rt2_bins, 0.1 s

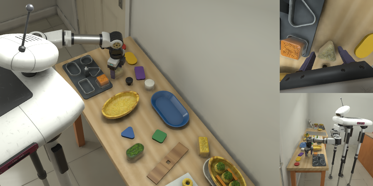R 674 158 34, 0 0 -100, 91 41 0, 74. Base. Camera -113 -763 1418, 45 42 -79, 73 -69 5

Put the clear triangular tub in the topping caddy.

0 128 128 128 128 128 128 162 128 128 128
